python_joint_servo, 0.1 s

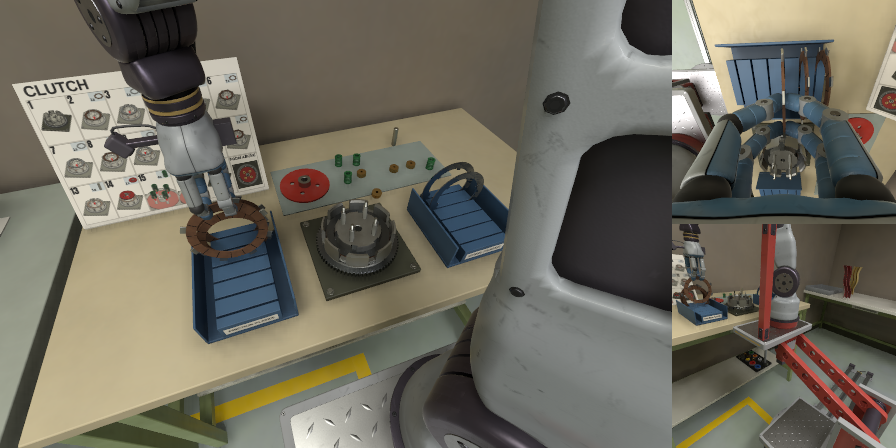R joints -32 10 117 2 54 31, 646 234 1049, -3 1 -100, 100 -1 -3, 0, tips 19 -6 145, 18 6 146, -18 6 145, -18 -6 145. Torso joints 405. Base. Head -19 49. Camera 287 165 1373, 62 -21 -76, -32 -95 0
arm.servo_j([-0.558, 0.174, 2.047, 0.032, 0.943, 0.550])
arm.gripper.move(0.000)
arm.move_thumb(0.019, -0.006, 0.145)
arm.move_index(0.018, 0.006, 0.146)
arm.move_middle(-0.018, 0.006, 0.145)
arm.move_ring(-0.018, -0.006, 0.145)
torso.move(0.405)
base.move(0.000, 0.000, 0.000)
head.move(-0.331, 0.857)

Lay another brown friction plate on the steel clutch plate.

arm.servo_j([-0.468, 0.185, 1.953, 0.128, 1.144, 0.459])
arm.move_thumb(0.019, 0.026, 0.122)
arm.move_index(0.018, -0.039, 0.107)
arm.move_middle(-0.018, -0.039, 0.107)
arm.move_ring(-0.018, 0.037, 0.109)
